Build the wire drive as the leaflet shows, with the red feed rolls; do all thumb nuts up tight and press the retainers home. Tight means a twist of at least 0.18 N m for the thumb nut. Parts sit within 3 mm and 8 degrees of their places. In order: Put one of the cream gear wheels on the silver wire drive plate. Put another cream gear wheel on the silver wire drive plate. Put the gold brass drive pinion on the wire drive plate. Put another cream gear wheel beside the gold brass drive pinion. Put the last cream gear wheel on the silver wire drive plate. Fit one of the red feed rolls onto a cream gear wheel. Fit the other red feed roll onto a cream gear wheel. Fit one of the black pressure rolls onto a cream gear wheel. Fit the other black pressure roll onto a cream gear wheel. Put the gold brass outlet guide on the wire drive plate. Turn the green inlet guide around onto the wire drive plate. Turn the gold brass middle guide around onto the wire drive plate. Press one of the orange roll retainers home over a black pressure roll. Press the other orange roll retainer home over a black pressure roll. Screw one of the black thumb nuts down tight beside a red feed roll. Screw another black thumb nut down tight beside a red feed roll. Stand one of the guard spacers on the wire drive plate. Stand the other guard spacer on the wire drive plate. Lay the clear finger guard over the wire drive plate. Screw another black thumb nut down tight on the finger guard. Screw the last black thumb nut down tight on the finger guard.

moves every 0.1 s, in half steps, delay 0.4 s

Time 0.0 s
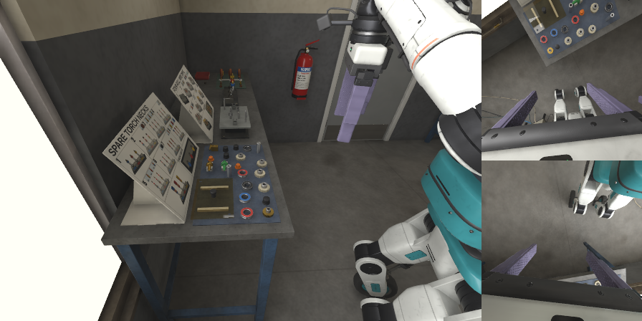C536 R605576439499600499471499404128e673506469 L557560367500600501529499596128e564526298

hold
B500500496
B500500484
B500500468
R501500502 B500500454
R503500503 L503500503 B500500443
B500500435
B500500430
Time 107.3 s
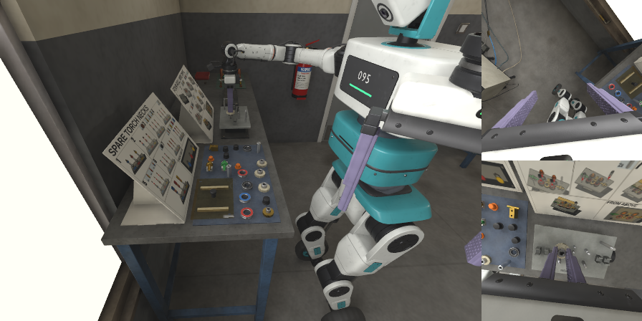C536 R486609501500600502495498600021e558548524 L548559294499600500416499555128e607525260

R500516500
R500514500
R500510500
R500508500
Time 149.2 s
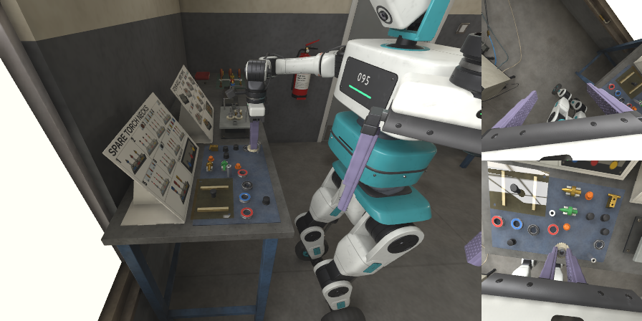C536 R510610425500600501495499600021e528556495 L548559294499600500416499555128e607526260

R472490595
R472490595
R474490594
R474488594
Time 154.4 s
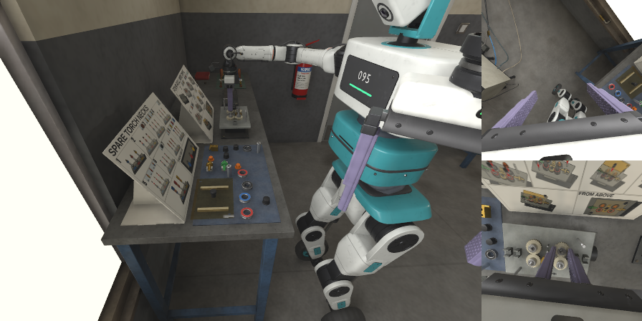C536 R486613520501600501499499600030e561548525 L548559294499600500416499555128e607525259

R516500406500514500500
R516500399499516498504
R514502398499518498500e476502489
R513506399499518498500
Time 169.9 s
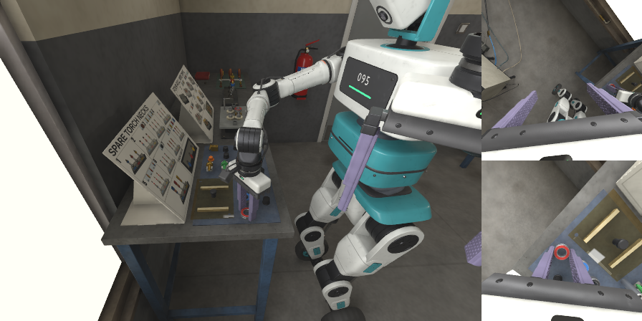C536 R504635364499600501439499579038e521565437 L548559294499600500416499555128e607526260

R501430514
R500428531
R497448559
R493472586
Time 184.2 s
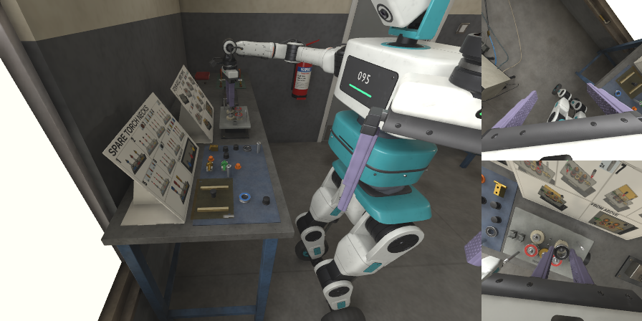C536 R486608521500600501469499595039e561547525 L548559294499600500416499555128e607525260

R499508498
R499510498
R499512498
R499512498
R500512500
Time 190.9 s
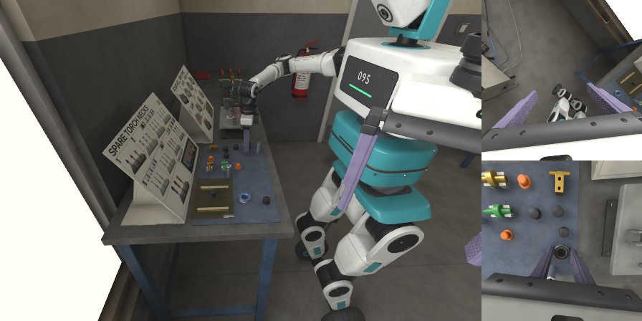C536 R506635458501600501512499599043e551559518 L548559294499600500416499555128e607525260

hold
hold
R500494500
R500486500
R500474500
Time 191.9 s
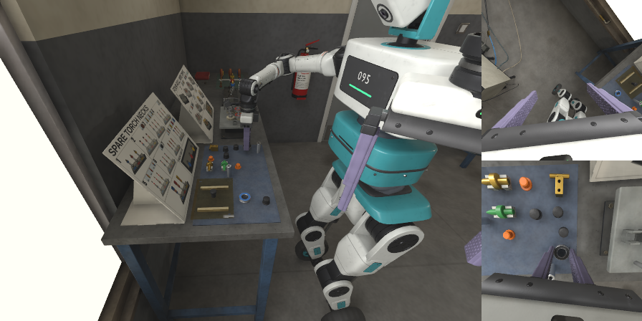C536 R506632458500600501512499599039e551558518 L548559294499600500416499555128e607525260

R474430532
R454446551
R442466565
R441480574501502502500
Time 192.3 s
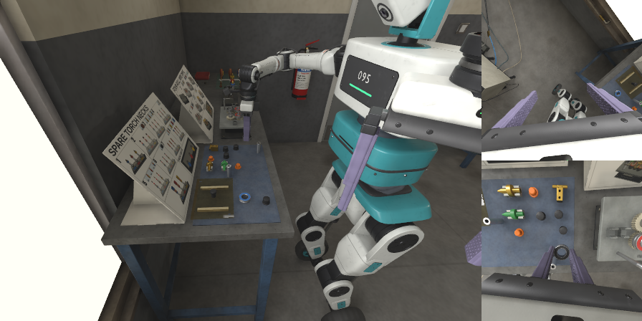C536 R506619458500600501512499599039e550553519 L548559294499600500416499555128e607525260

R451486582501504502500
R464492589501506502500
R478496590501508502500
R486500584501508502500
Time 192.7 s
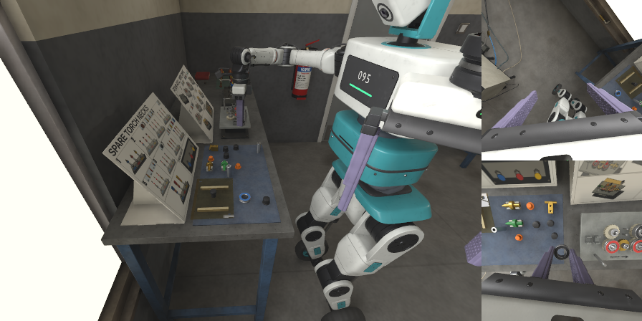C536 R497607468501600501512499599038e551550519 L548559294499600500416499555128e607525260

R490500573501506502500
R491500559501506502500
R494504543
R496508529502502499500
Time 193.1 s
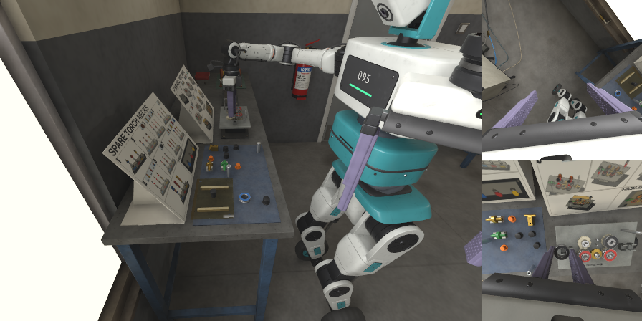C536 R489605486501600501516499599039e554548522 L548559294499600500416499555128e607525259

R497512515
R501514504
hold
R500502500
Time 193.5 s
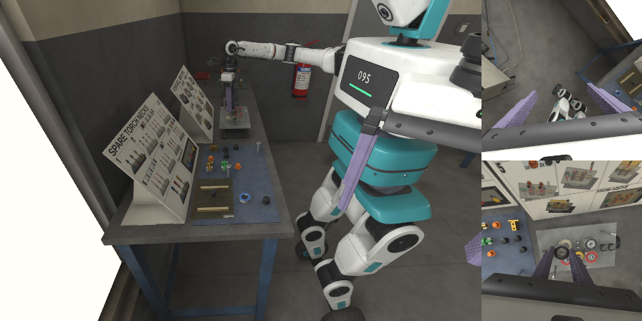C536 R487605499500600501520499598039e558548524 L548559294499600500416499555128e607525259

hold
hold
R502502499
R500504497
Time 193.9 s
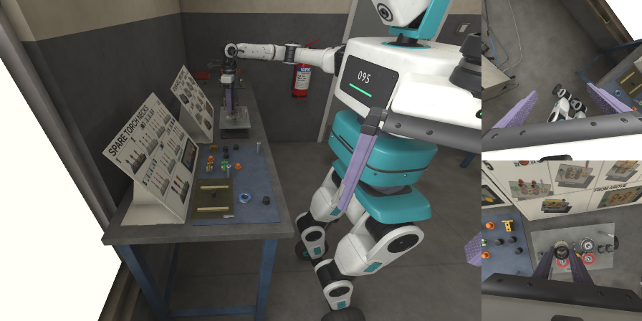C536 R487608502501600501521498598039e558548524 L548559294499600500416499555128e607525259

R499508498
R497512500
R499514498
R500512500
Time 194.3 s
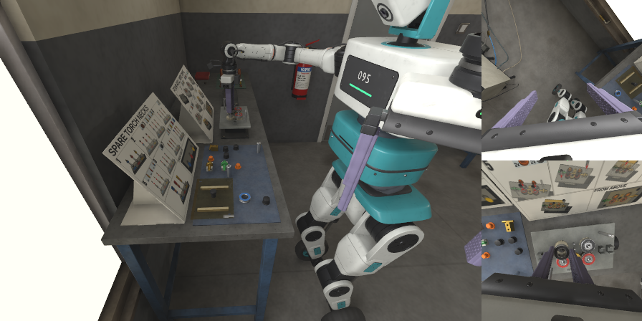C536 R486608501501600501521498598039e558548524 L548559294499600500416499555128e607525260

R500512500
R500512500
R500512500
R500512500
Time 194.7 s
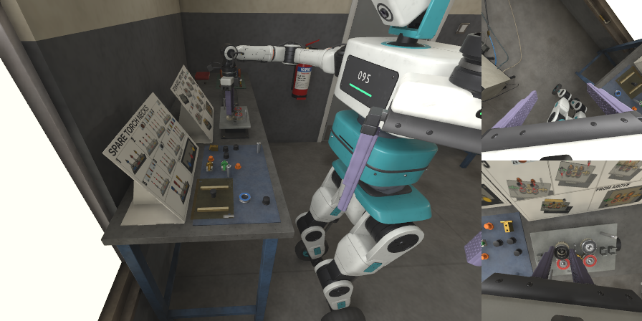C536 R486611501501600501521498598039e558549524 L548559294499600500416499555128e607525260

R500508500
R500504500
R500502500
hold
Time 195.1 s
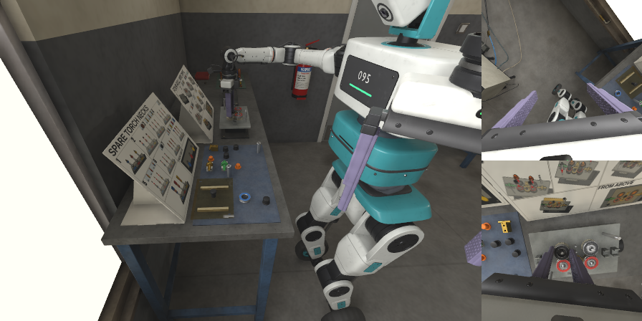C536 R486613501501600501521498598038e558549524 L548559294499600500416499555128e607525260

hold
hold
R500500500498500501515
R500500500498500501506
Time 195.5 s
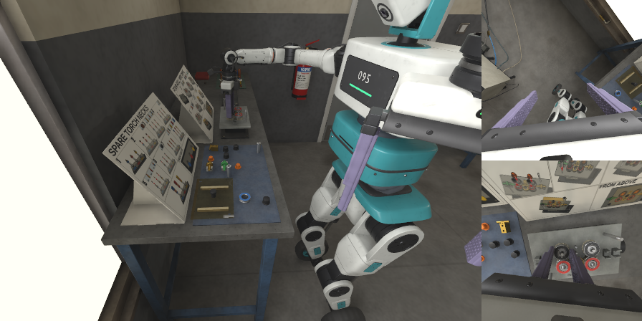C536 R486615501501600501521498598038e558550523 L548559294499600500416499555128e607525260

R501500502500500500500
hold
hold
R501500502500500500494
R500500500
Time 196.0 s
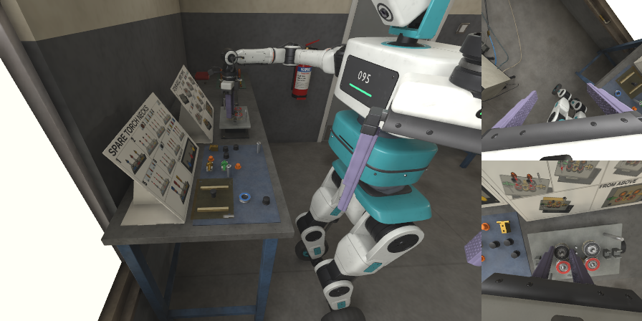C536 R486615501500600501521499598038e558550524 L548559294499600500416499555128e607525260

hold
R499500498500500500497
hold
R500500500
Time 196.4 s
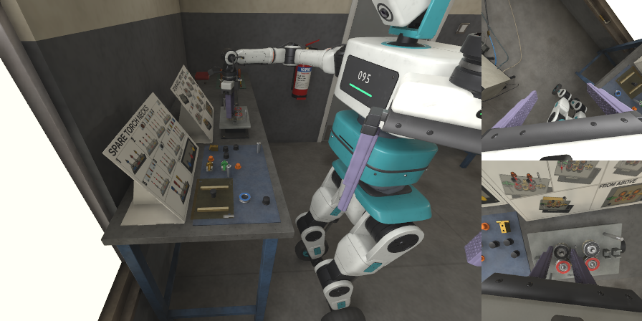C536 R486615501501600501521499598044e558550524 L548559294499600500416499555128e607525259

hold
hold
hold
hold
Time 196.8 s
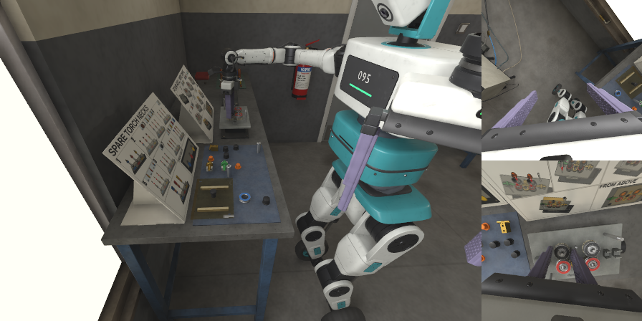C536 R486615501500600501521499598047e558550524 L548559294499600500416499555128e607525260

R500494500
R500486500
R502472499
R501464494500502500500
R496468480500510500500
R491480461502518499503
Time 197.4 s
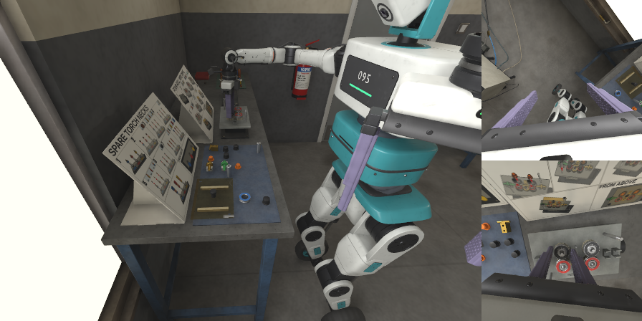C536 R486614501500600501521499598045e558550524 L548559294499600500416499555128e607525260

R485492447502524499500e468498483
R483502439500528500500
R481506433498532501495
R483510429500534500500
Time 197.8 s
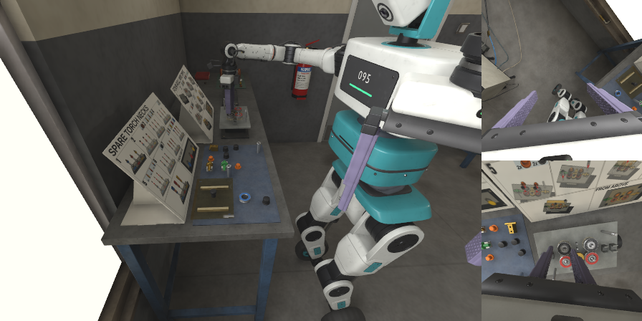C536 R486607498500600501526499597045e557549523 L548559294499600500416499555128e607525260

R483510426500536500500
R485510427500536500500
R484510430500534500500
R483510429500534500500
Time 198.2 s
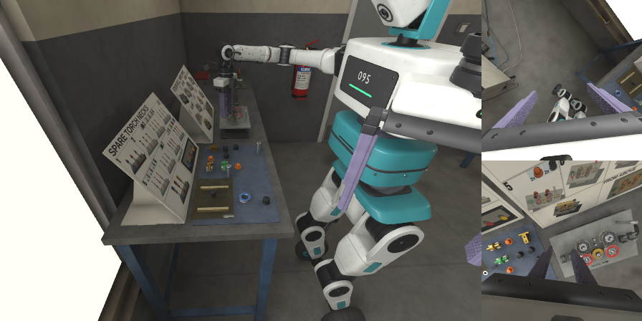C536 R482608485501600501546499589047e550549519 L548559294499600500416499555128e607525260

R483510429500536500500
R483512429498536501503
R482512427498534501500
R482510427500534500497
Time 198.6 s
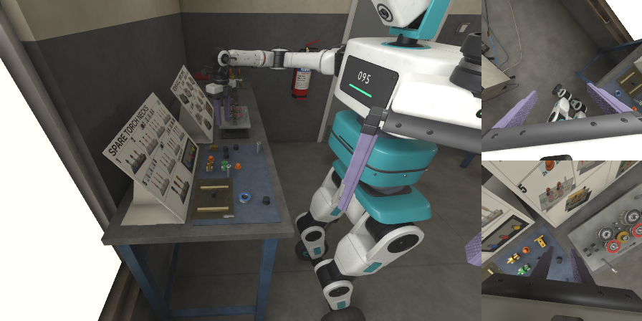C536 R479610469501600501568498573043e541552512 L548559294499600500416499555128e607525260

R480508428500534500500
R480506428500534500500
R482506427498534501500
R482506427500534503500
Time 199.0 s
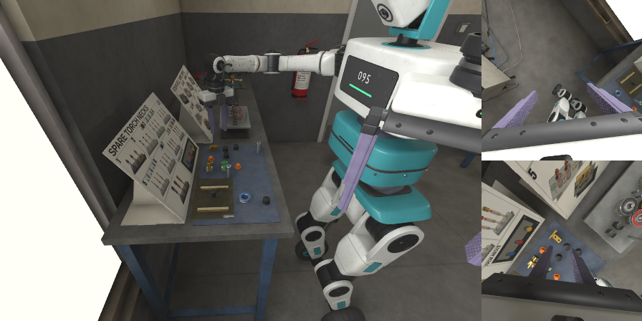C536 R475612453502600500585498553046e533554503 L548559294499600499416499555128e607525260

R482506434501532502500e475498448
R486508442500528500500e479496452
R488520450498524501500
R488534460498520501503
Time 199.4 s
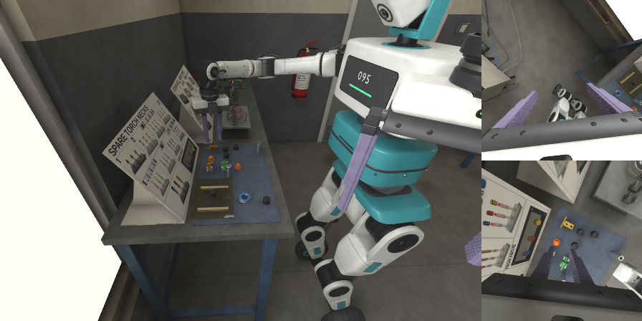C536 R471614437502600500596498529040e526556490 L548559294499600500416499555128e607525260

R495550478500512500500
R500556490
R500550497
R500540500498500501496
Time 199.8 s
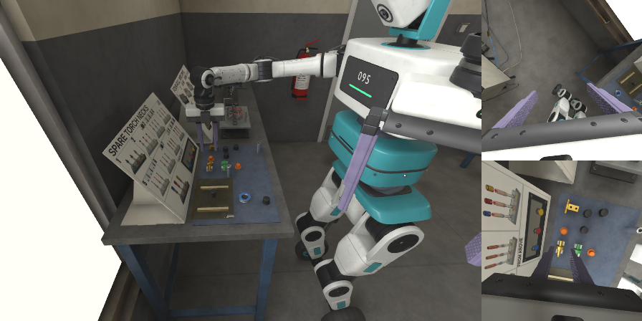C536 R468617425501600500600499509040e521556479 L548559294499600500416499555128e607525260

R500532500
R501528502
R500522500
R500516500
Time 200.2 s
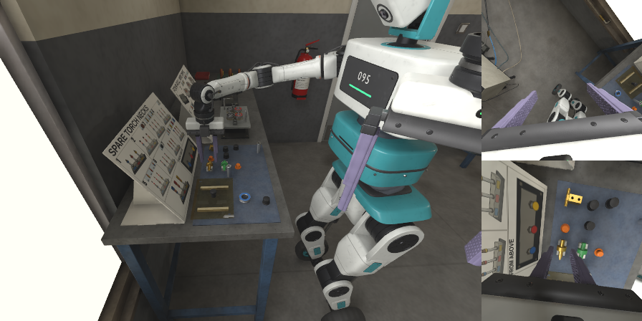C536 R468628423502600500600498505043e521561476 L548559294499600500416499555128e607525260

R500508500
hold
hold
R498500501500500500492
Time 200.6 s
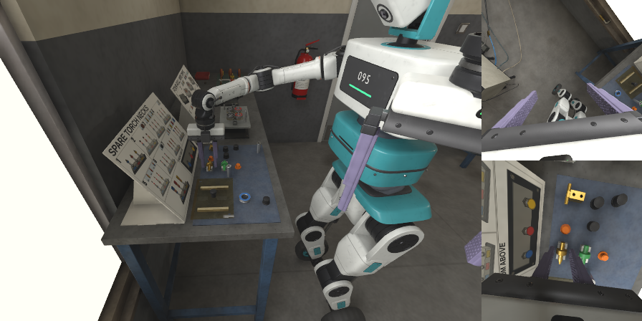C536 R468634423501600499600499505038e522564476 L548559294499600500416499555128e607525260

hold
hold
hold
R502498499500500500492
hold
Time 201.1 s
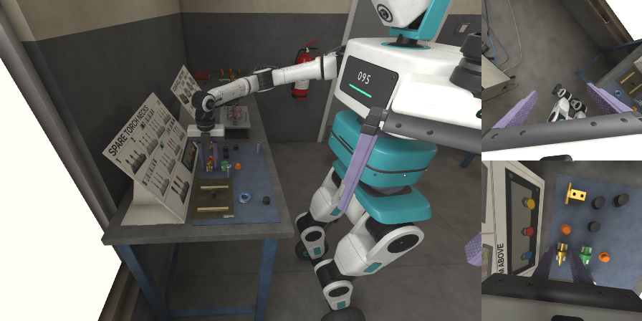C536 R468634423501600500600499505038e522564476 L548559294499600500416499555128e607525260

R500500500
hold
R500500500500500500492
hold
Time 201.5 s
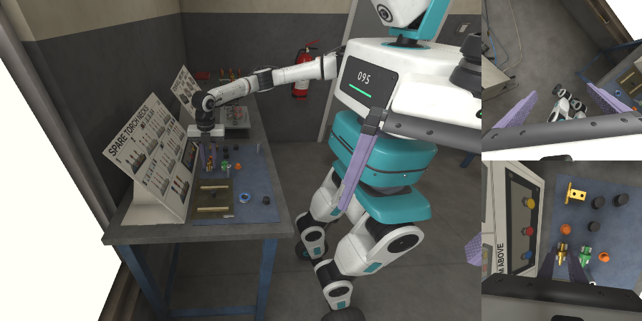C536 R468634423501600500600499505027e522564476 L548559294499600500416499555128e607525260

hold
R500494500
R498486501
R498474501
R500464500
R500450500
R502440506
R509436524
R517438546
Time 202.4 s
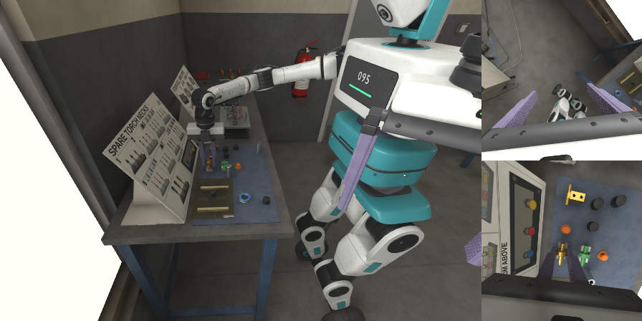C536 R467631423501600499600499505027e521563476 L548559294499600500416499555128e607525260

R529454570
R537472583
R538482588
R535484587
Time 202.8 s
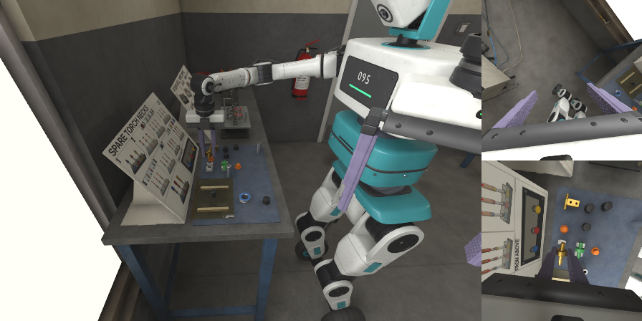C536 R468619425501600500600499505027e521558479 L548559294499600500416499555128e607525260

R537484589
R541484591
R540484594
R539484595
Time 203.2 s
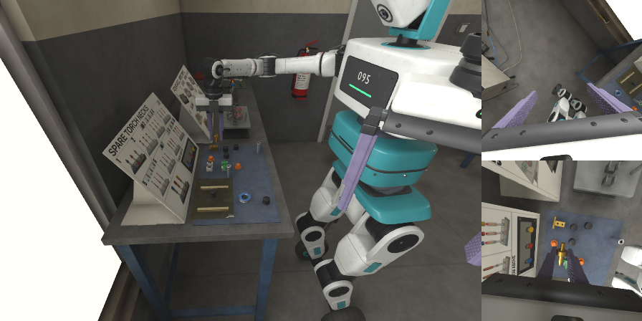C536 R475612442501600499600500505027e528555495 L548559294499600500416499555128e607525260

R535484593
R528484591
R522488593502500499500
R516492595
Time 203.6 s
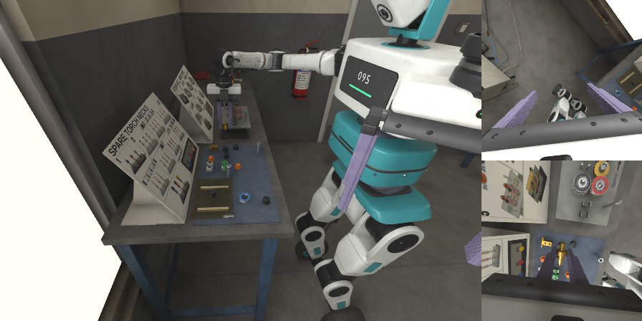C536 R483608462501600499600499505027e540553511 L548559294499600500416499555128e607525260

R509496596
R504498597
R501500600
R501500600
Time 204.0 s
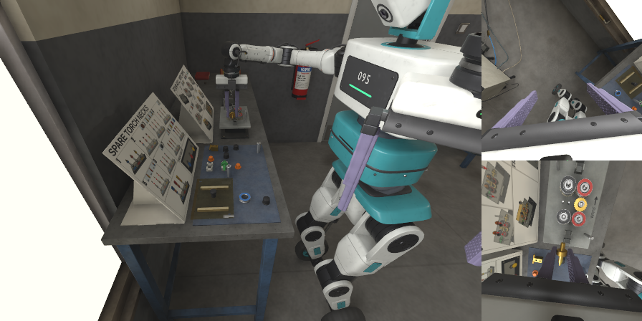C536 R490605482501600499600499505027e553550521 L548559294499600500416499555128e607525260

R499502597
R496502593
R495500582
R495500569
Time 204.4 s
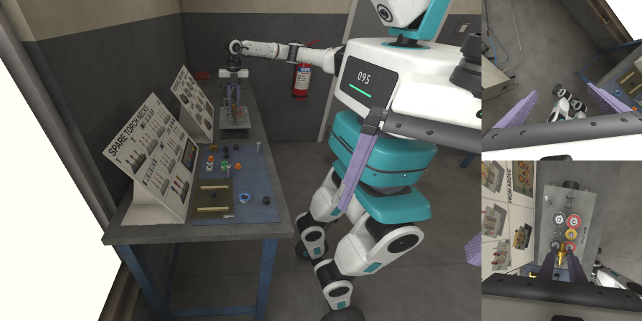C536 R491605504502600499600498505027e562548526 L548559294499600500416499555128e607525260

R497500554
R499504542
R499514527
R499524514
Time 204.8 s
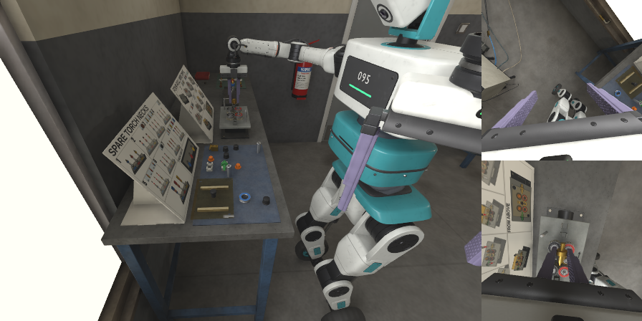C536 R490605524502600499600498505027e565547527 L548559294499600500416499555128e607525260

R499524506
R500516500
hold
R500502500
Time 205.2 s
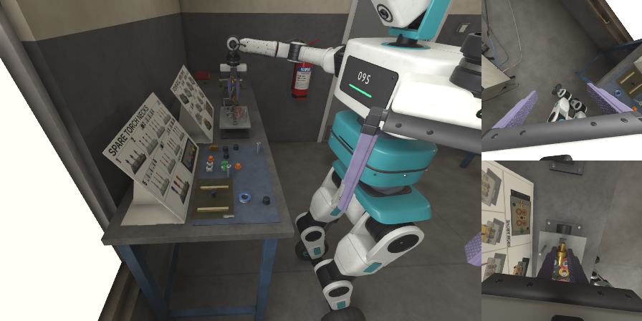C536 R490607533501600499600499505027e564547527 L548559294499600500416499555128e607525260

R500500500
hold
hold
R500500500
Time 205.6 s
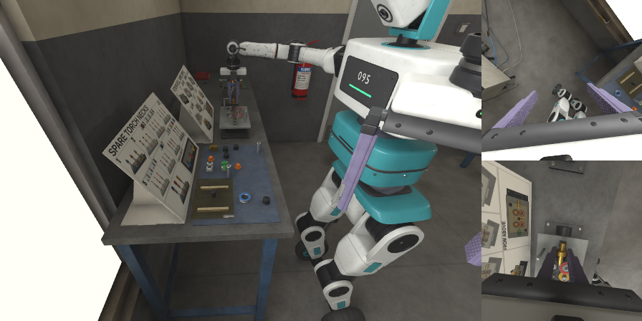C536 R490610534501600500600499505027e564548527 L548559294499600500416499555128e607525260

R500504500
R500508500
R501510502
R501510502
R500510500
R500508500
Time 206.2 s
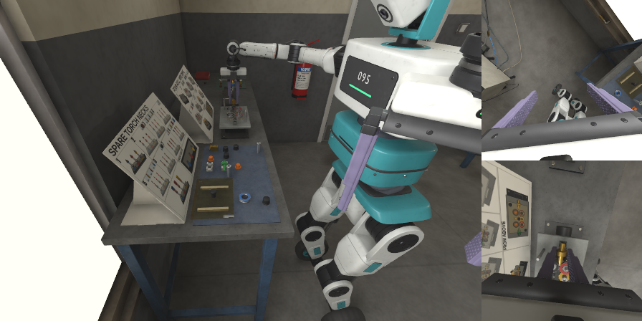C536 R490611534501600500600499505027e565548527 L548559294499600500416499555128e607525260

R500508500
R501508502
R501508502
R500508500
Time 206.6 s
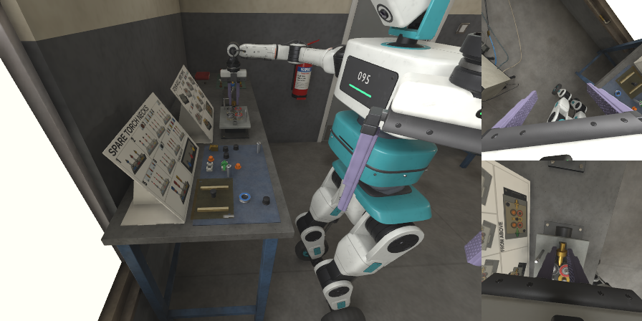C536 R490613534501600500600499505027e565548527 L548559294499600500416499555128e607525260

R500508500
hold
hold
hold
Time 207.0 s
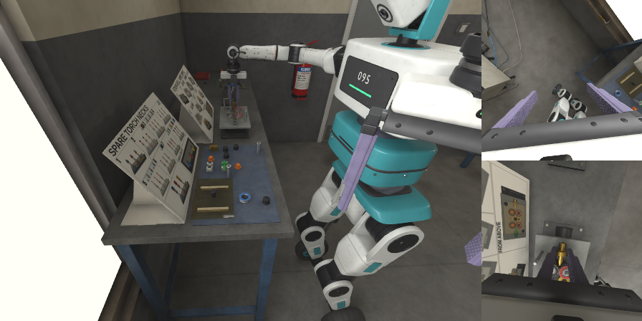C536 R490615534501600500600499505027e565549527 L548559294499600500416499555128e607525260

R500500500500500500514
R500500500500500500509
hold
hold
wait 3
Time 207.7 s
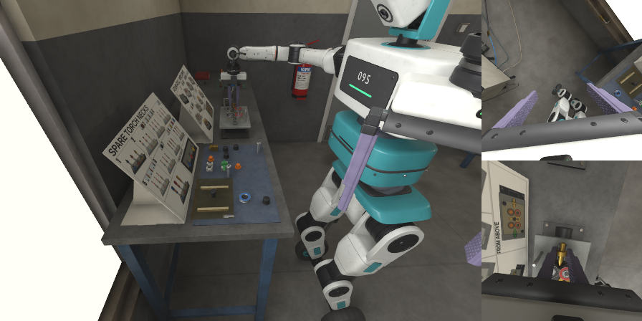C536 R490616534501600500600499505027e565549527 L548559294499600500416499555128e607525260

hold
R500494500
R500486500
R499472498
R501462494
R500462474
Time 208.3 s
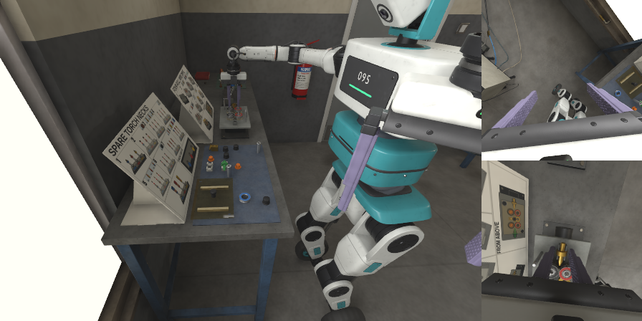C536 R490616534501600500600499505036e565549527 L548559294499600500416499555128e607525260

R500472453
R502486433
R504496419
R504500407e493496498
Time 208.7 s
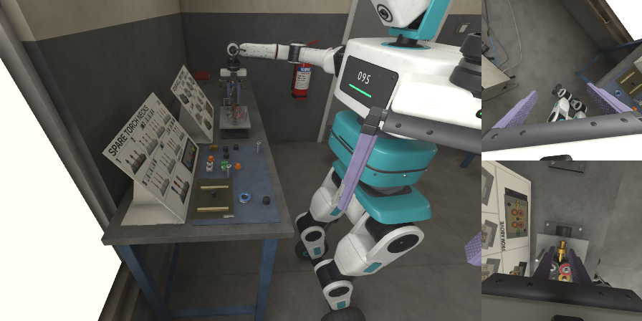C536 R490611534501600500600499505036e565548527 L548559294499600500416499555128e607525260

R503500399
R502500398
R502504398
R500502396
